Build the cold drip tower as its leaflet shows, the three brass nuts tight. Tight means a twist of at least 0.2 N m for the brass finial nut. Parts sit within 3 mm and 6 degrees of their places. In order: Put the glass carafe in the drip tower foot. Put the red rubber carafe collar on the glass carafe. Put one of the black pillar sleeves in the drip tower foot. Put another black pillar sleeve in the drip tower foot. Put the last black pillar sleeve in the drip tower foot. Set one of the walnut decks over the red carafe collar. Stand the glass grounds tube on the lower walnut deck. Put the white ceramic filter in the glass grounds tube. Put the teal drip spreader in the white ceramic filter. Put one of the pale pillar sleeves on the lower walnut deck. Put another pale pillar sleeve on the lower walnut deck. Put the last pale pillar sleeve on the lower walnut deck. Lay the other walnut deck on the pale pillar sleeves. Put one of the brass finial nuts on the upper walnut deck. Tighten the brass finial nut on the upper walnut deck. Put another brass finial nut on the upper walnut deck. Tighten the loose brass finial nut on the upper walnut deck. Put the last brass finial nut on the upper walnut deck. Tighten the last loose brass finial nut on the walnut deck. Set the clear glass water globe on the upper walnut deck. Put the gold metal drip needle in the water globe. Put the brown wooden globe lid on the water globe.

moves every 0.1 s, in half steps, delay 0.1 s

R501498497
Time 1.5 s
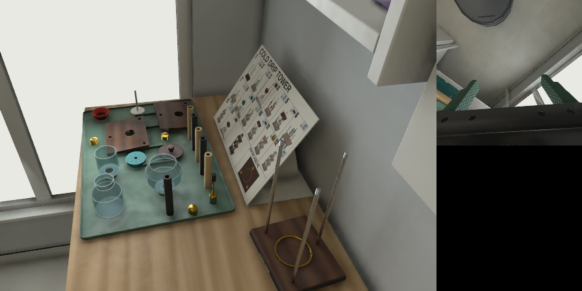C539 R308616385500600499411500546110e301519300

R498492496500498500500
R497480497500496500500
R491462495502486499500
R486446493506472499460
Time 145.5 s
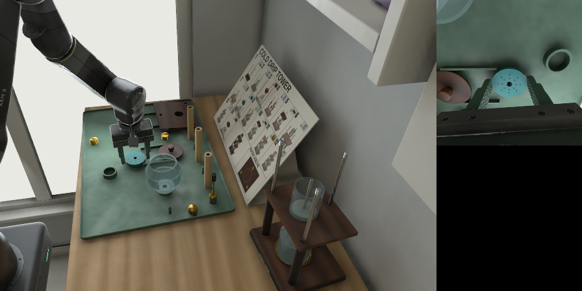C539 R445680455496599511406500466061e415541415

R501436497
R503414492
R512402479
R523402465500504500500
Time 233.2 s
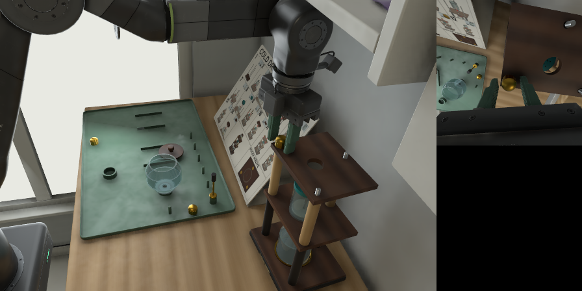C539 R534610388500600500555500416035e444535372

R500498500500452500500
R497498499500406500500
R497498499500386500500
R497498499500382500500
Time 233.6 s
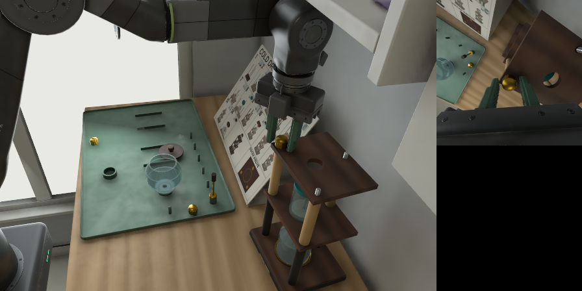C539 R534610388500600500592500460035e444535372

R497500499500380500500
R497500499500380500500
R498498501500380500500
R498498501500380500500
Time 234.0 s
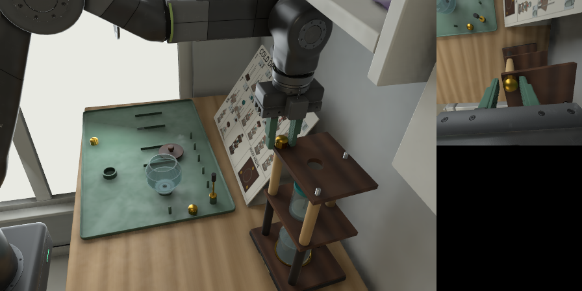C539 R534610388500600500593500536035e444535372

R497498499500382500500
R499498498500382500500
R499498498500380500500
R497500499498380501500
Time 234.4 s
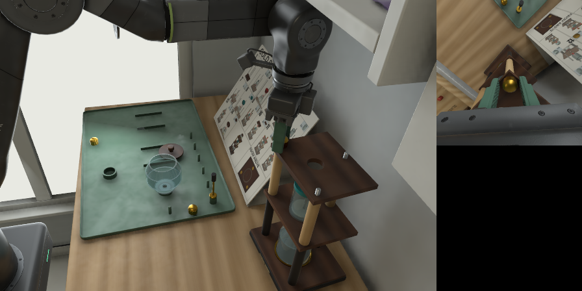C539 R535610388500600500530500595035e444535372

R497498499498382501500
R497498499501382502500
R497498497501380502500
R497500499500380500500
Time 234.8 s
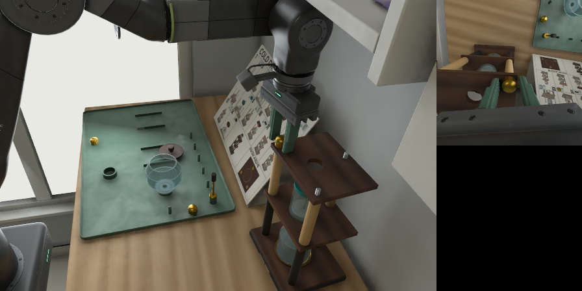C539 R535610388500600499445500583035e445535373

R498498501500382500500
R498498501500382500500
R497498499500380500500
R497498497500380500500
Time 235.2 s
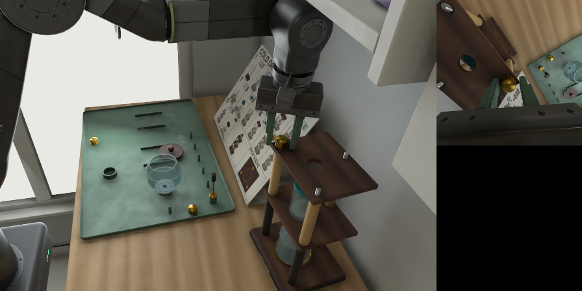C539 R535610389500600499400500509035e445535373

R497498499500380500500
R497500499500382500500
R499500498500382500500
R499498498500380500500
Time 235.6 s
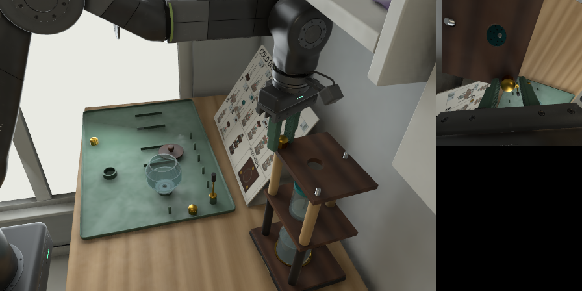C539 R534610389500600499431500428035e444535373

R499498498500380500500
R497498499500390500465
R497498499500430500500
hold
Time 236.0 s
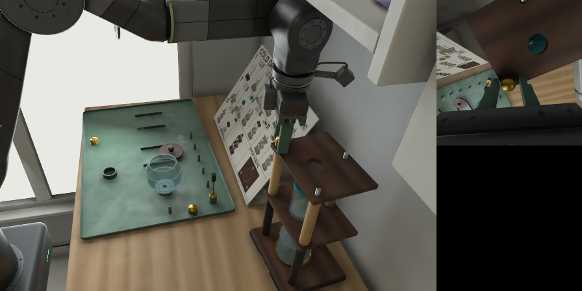C539 R534610389500600500509500400035e444535372

R497498499500496500500
hold
hold
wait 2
R499498498500550500500
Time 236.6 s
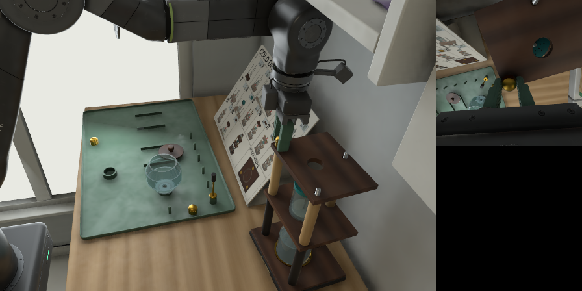C539 R534610389500600500511500401025e444535373

R499498498500600500500
R499498498500618500500
R498498496499620498500
R498500496499622498500
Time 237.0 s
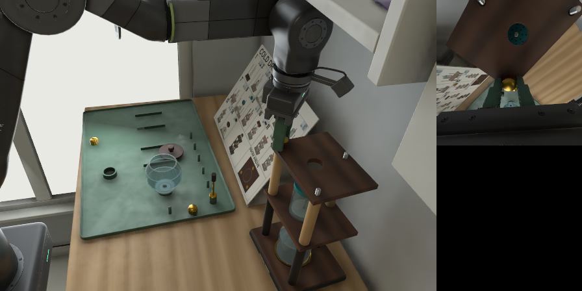C539 R534610389500600500446500416025e445535373

R498500496500622500500
R497500495500622500500
R496500495500620500500
R496500495500620500500
